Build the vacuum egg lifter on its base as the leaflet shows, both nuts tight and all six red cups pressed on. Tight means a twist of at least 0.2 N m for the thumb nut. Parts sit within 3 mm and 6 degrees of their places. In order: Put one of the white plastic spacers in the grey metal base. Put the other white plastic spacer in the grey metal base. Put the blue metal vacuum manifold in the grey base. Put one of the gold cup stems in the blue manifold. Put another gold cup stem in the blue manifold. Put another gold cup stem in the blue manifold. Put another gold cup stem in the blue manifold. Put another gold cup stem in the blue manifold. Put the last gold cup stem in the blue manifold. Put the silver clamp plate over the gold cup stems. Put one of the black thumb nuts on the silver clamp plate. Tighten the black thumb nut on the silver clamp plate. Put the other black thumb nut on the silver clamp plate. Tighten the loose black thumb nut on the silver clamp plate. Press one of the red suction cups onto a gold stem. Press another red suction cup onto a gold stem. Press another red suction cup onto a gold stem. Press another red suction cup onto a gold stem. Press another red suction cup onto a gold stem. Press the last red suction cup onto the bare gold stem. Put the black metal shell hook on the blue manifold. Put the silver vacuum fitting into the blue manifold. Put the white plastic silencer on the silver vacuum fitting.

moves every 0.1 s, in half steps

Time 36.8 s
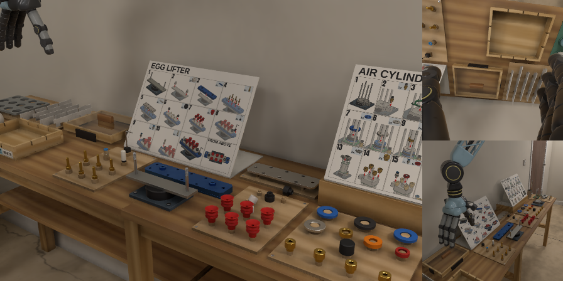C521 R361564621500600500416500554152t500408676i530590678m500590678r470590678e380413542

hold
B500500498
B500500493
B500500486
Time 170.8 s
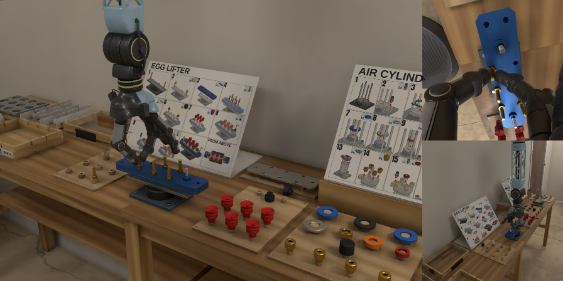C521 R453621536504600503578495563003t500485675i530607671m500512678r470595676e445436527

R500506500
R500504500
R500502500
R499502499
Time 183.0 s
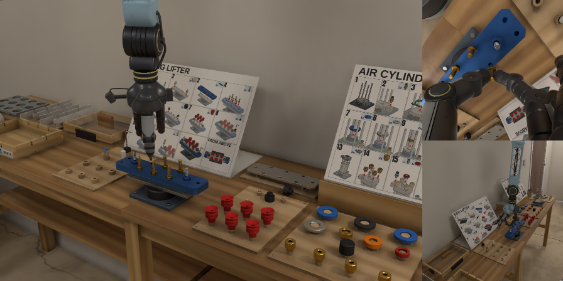C521 R459617545500600506491494599003t500485675i530599675m500511678r470605672e453434522

R500504497497500500500
hold
R500502500
hold
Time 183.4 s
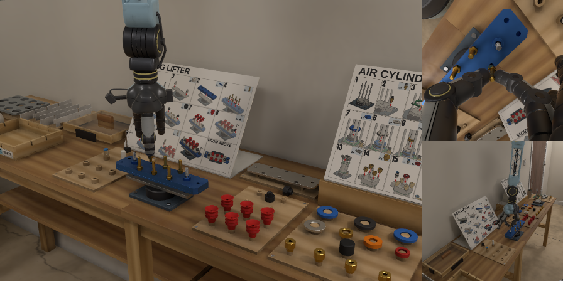C521 R459618545500600504491496600003t500485675i530599675m500511678r470605672e453435523

R501502499
R500502500
R500504500
hold
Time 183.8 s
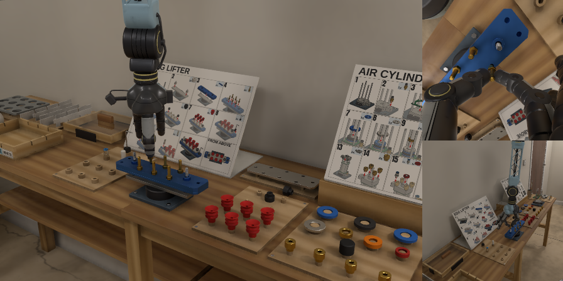C521 R459619545500600504491496600003t500485675i530599675m500511678r470605672e453436523

R500502500
R500502500
R500504500
R500504500
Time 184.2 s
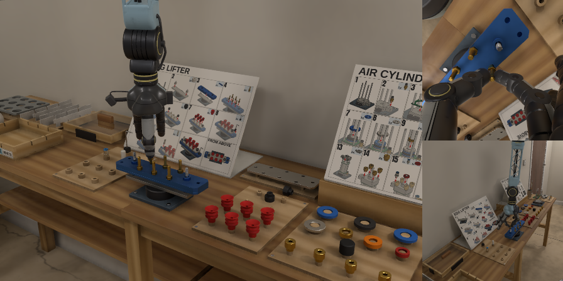C521 R459619545500600504491496600003t500485675i530599675m500511678r470605672e453436523

R500504500
R500506500
R500506500
R500506500
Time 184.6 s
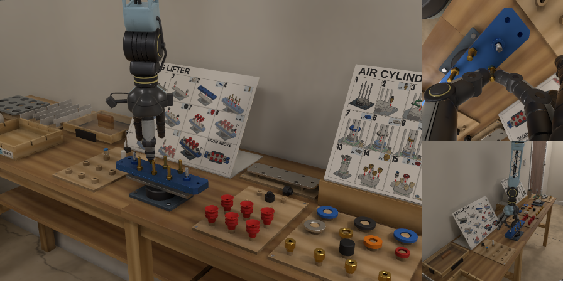C521 R459620545500600504491496600003t500485675i530599675m500511678r470605672e453438523

R500506500
R499506499
R499504499
hold
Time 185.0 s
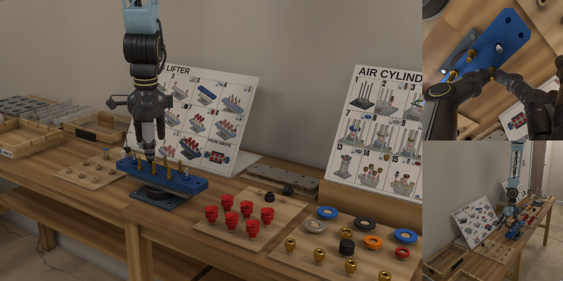C521 R459622545500600504491496600003t500485675i530599675m500511678r470605672e453439524

R500502500
hold
R500502500
R500502500
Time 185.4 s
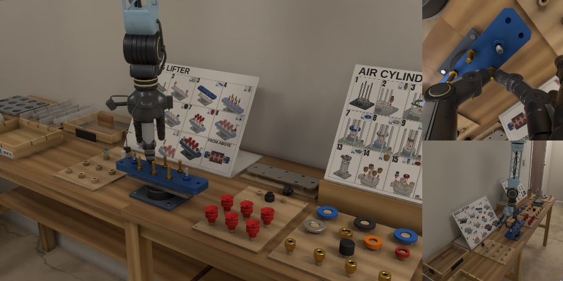C521 R459622545500600504491496600003t500485675i530599675m500511678r470605672e453439524

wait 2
Rt500506498i500499500m500492497r500502499
Rt500502499m500497499r500501500
Rt500499500i500501500m500501500
Ri500501500
Rt500499500
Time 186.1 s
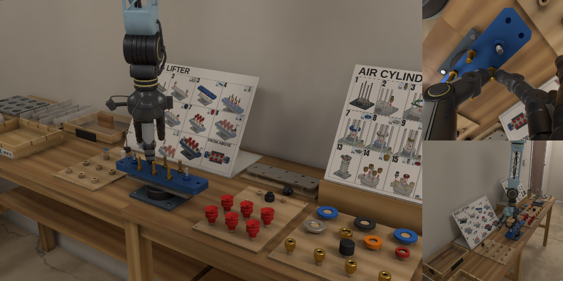C521 R459622545500600504491496600006t500484675i530599675m500513678r470605672e453439524

Rt500499500m500501500
Rt500496500i500501499m500503500r500502499
Rt500492500i500509494m500509500r500508495
Ri500515491m500508500r500512491
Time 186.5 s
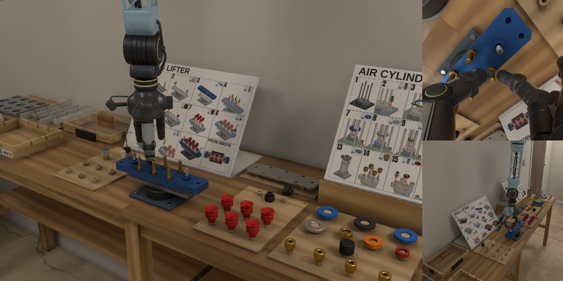C521 R459622545500600504491496600016t500479675i530604672m500518678r470609669e453439524

Rt500496500i500516490m500505500r500511492
Ri500515489r500507495
Ri500511491r500505496
Rr500505495
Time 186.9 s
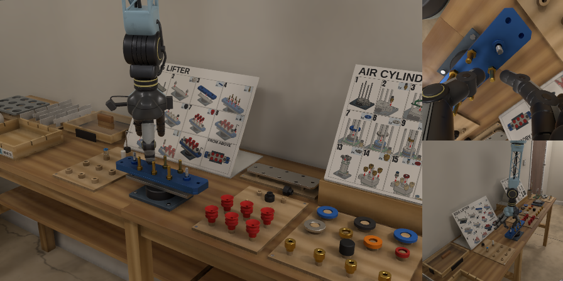C521 R459622545500600504491496600022t500476676i530622660m500521678r470617664e453439524

Rr500507494
Ri500502498r500507494
hold
hold
R501494499
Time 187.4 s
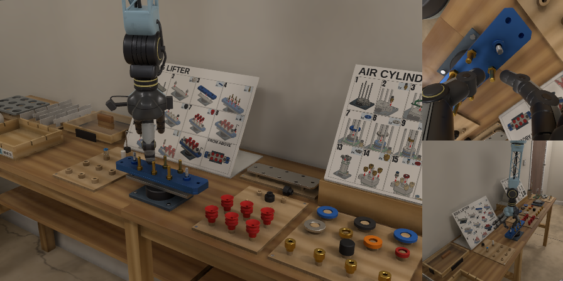C521 R459622545500600504491496600022t500476676i530624657m500521678r470624657e453439524

R501486499t500499500m500501500
R500474497
R499466499
R500462500
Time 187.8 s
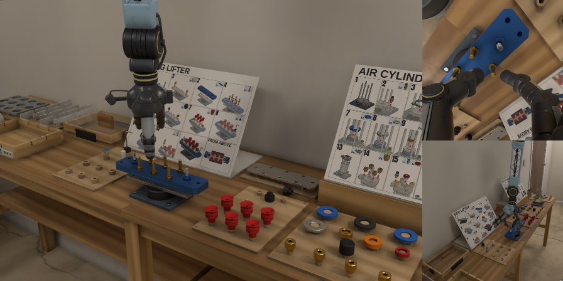C521 R459618545500600504491496599023t500476676i530624657m500522678r470624657e453435522

R500464500
R500472500
R501482501
R500492500
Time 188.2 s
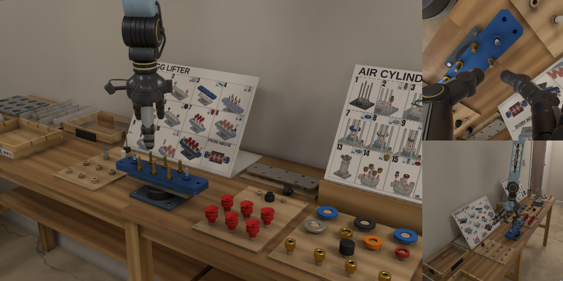C521 R459612545500600505491496599023t500476676i530624657m500522678r470624657e453429521

hold
hold
hold
Rt500496502i500499501m500504501r500499501
Rt500480506i500491507m500520505r500491507
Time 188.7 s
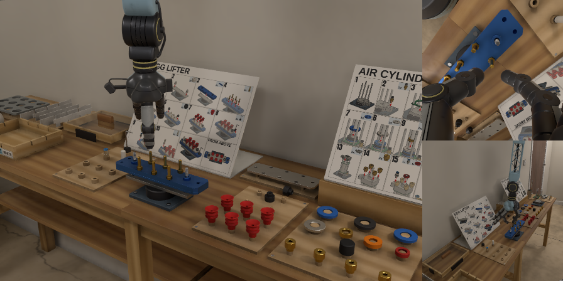C521 R459611545500600504491496600028t500473677i530624658m500525679r470624658e453429520

Rt500456507i500479515m500538505r500479515
Rt500442500i500471518m500553501r500474517
Rt500454495i500476514m500548495r500476513
Rt500473494
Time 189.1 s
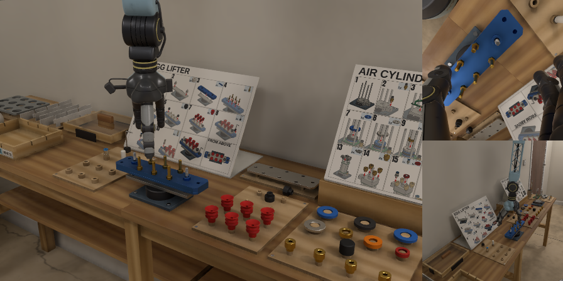C521 R459611545500600504491496600141t500418680i530595677m500583681r470595676e453429521

Rt500483494
hold
Rt500495498i500499500
R503500500500502500500t500499500i500498500r500498501
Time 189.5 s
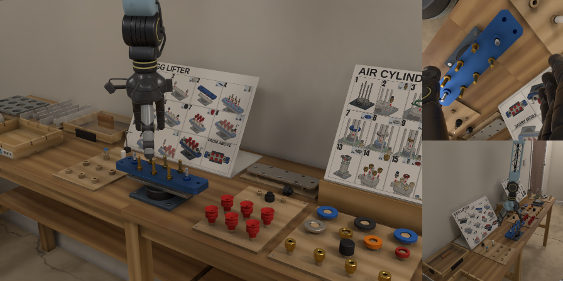C521 R459611545500600504491496600152t500407676i530591678m500590678r470591678e453429520

R510500499t500501500
R520498498500506500500t500504500i500497500m500498500r500497500
R530498500500510500500t500503501i500499500m500499500r500498500
R541498500499512501500t500500499
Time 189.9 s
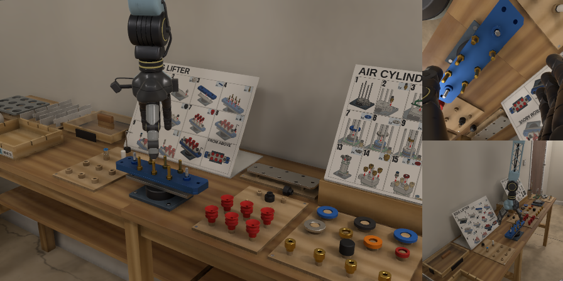C521 R464611545500600504497496600152t500410676i530588678m500588678r470588678e455429519

R551500499497516500500t500502500i500497500m500497500r500497500
R558498498499518499500t500504500i500496500m500496500r500495500
R564498498500520500500t500504500i500496500m500496500
R568498497499522501500t500506499i500495499m500495499r500495499
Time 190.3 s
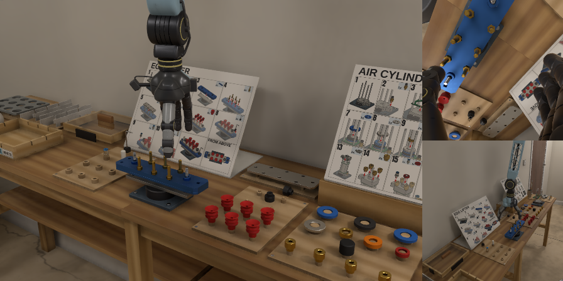C521 R477611545501600503511497599146t500414676i530583679m500583679r470583678e463430515

R572498498499522501500t500508499
R571498500500520500500t500510500i500495500m500495500r500494500
R568498500500520500500t500508500i500495500m500495500r500495500
R569496498500522500500t500507500i500492500m500492500r500492500
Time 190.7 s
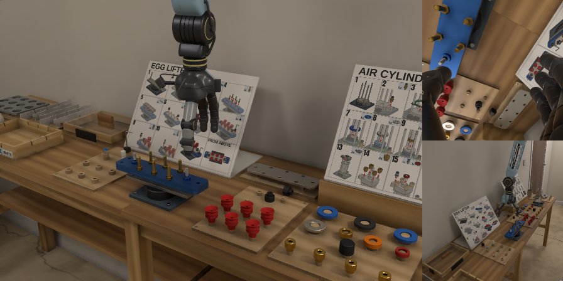C521 R492610544500600502526498597128t500425676i530576678m500576678r470576678e471432509

R572496498500522500500t500506500i500491500m500491500r500495500
R569498498500522500500t500506500i500490500m500490500r500494500
R568498497499522499500t500506499i500495500m500495500r500494500
R568498497499520499500t500506499i500495500m500494500r500492500
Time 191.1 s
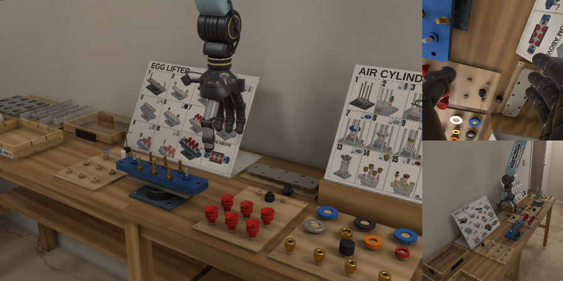C521 R507610544501600501541499591111t500432676i530567678m500567678r470568678e477435504

R567496498500520500500t500506500i500495500m500495500
R566498501500522500500t500506500i500492500m500492500r500493500
R566500501500522500500t500507500i500495500m500495500r500494500
R564506504499518501500t500507500i500495500m500495500r500492500
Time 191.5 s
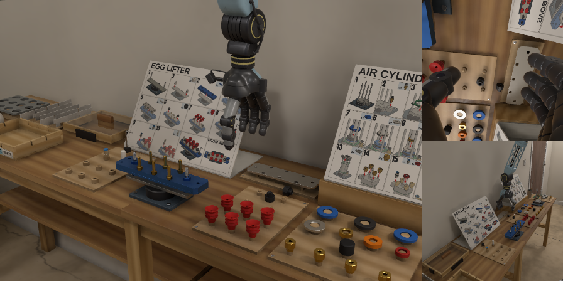C521 R521610544500600500555500583097t500439676i530559678m500559678r470560678e482440500

R565512505499512499500t500507500i500495500m500495500
R563522509499506499500t500507500i500495500m500495500r500494500
R557530515t500506500i500495500m500495500r500495500
R556534519t500506500i500495500m500495500r500495500
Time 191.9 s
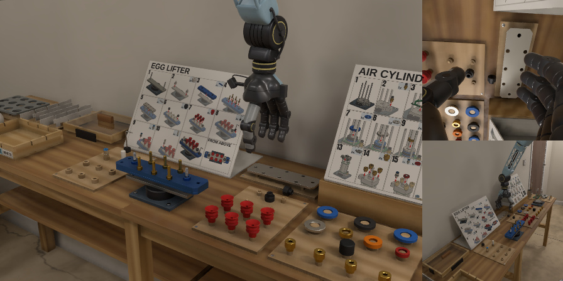C521 R534615546500600499559501581084t500446676i530554678m500554678r470553678e486450499

R554534520501500499500t500501500i500495500m500495500r500495500
R554534520t500502500i500495500m500495500r500495500
R554536520i500499500m500499500r500499500
R546540517t500505500i500499500m500499500r500499500
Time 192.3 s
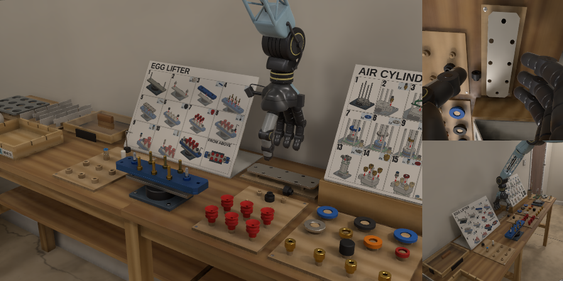C521 R546622551500600499559501581078t500448676i530549678m500549678r470548678e489466497

R532544511t500502500i500497500m500497500r500498500
R518544505i500499500m500499500r500499500
R507542502t500504499i500497500m500497500r500497500
R503534500t500501500i500499500m500499500r500500501
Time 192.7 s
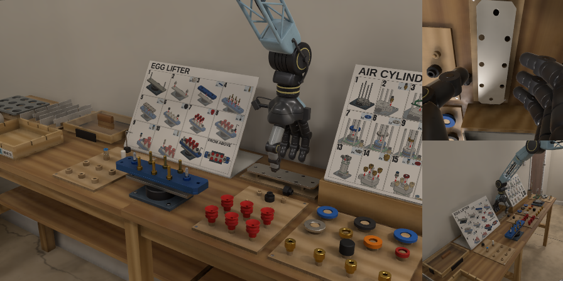C521 R549632552500600499559501581073t500451676i530547678m500547678r470547678e489480496

R500524500t500504500i500498500m500498500r500498500
R500514500t500499500i500499500m500499500r500500501
Rt500499500r500499500
Rr500501500
Rr500500499
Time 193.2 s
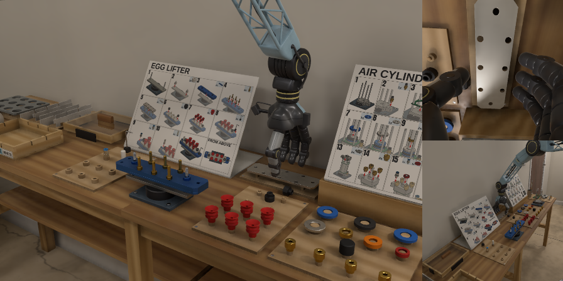C521 R549634552500600500559500581072t500452676i530547678m500546678r470547678e489484496

hold
R500502500
R500506500
R499510501
R499512501
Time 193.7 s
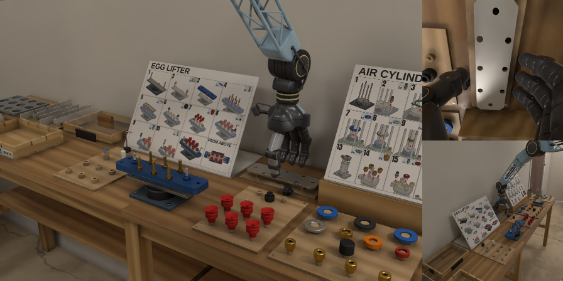C521 R549635552500600500559500581072t500452676i530547678m500546678r470546678e488485496

R500512500
R500512500
R500510500
R500510500
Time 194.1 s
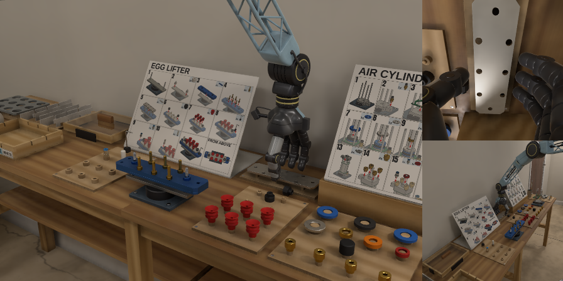C521 R549638552500600500559500581072t500452676i530547678m500546678r470546678e488488496

R500512500
R499514499
R499512499
R500508500
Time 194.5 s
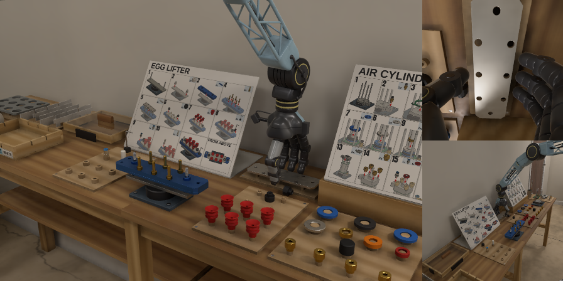C521 R549640552500600500559500581072t500452676i530546678m500546678r470546678e488491496

R500506500
R500506500
hold
hold
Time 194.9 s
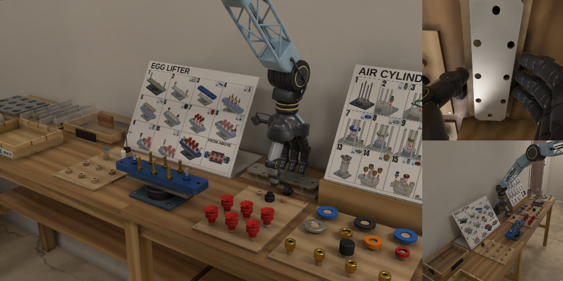C521 R549642552500600500559500581072t500452676i530546678m500546678r470546678e487493496

hold
Rt500503500i500497500m500497500r500497500
Rt500502500i500499500m500499500r500499500
R500500500t500507499i500497500m500497500r500497500
Rt500502500
Rt500504500i500497500m500497500
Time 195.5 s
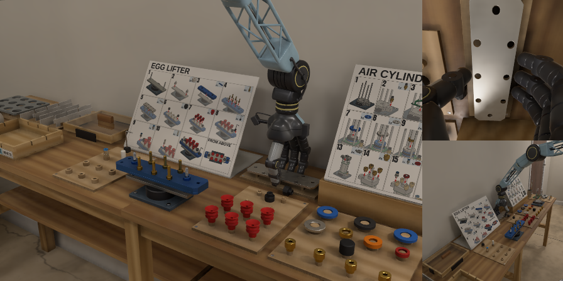C521 R549642552500600500559500581065t500456675i530544678m500544678r470544678e487493496

Rt500499500i500499500m500499500
Rt500502500i500497500m500497500r500498500
Rt500504500i500495500m500495500r500495500
Ri500495500m500495500
Rt500505500i500495500m500495500r500495500
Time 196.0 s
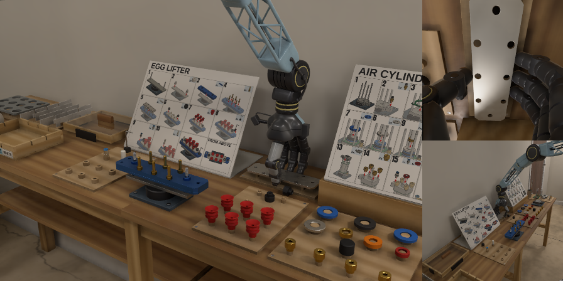C521 R549642552500600500559500581058t500458676i530539678m500539678r470540678e487493496

Rt500499500i500499500m500499500r500496500
Rt500502500i500499500m500499500r500499500
Rt500508499i500496499m500496499r500498500
Rt500515497i500493498m500493498r500495499
Rt500516497i500492499m500492499r500494499
Ri500492499m500492499r500492499
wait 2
R500496500
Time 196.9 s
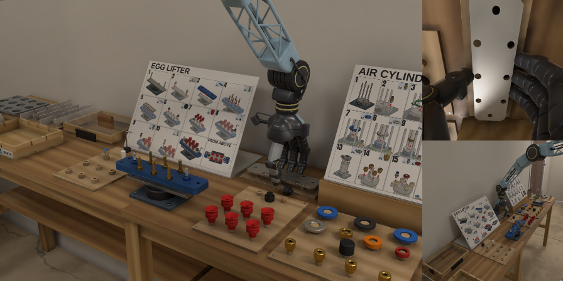C521 R549642552500600500559500581055t500460676i530538678m500538678r470538678e487493496

R500490500
R500482500
R500476500
R499468499
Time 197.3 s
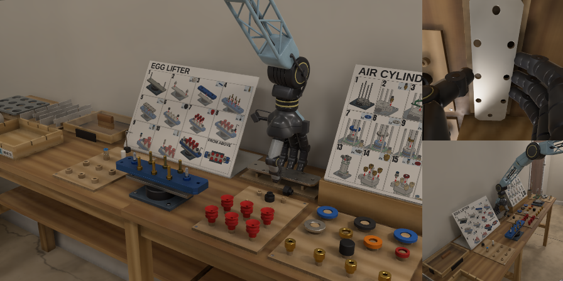C521 R549639552500600500559500581055t500460676i530538678m500538678r470538678e488489496

R496462496
R492458488
R487458480
R481456471
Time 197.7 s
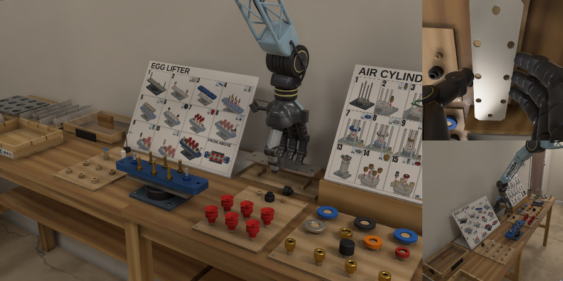C521 R548631549501600500559500581055t500460676i530538678m500538678r470538678e489476496

R477452467
R477448464
R477446464
R471450466
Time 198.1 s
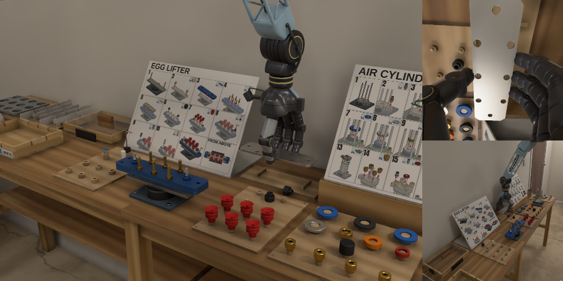C521 R543620542501600500559499581055t500460676i530538678m500538678r470538678e491459495

R466456469
R457468477
R451478486
R442488491
